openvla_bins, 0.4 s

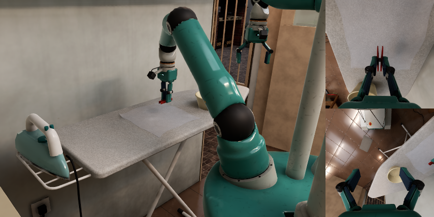R 344 -174 1100, -2 93 38, -100 -3 1, 96. L 16 -45 1241, -2 93 38, -70 -28 66, 14. Camera 1386, 2 -93 -38

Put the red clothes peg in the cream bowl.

128 128 128 128 128 128 255 190 111 157 128 128 128 0
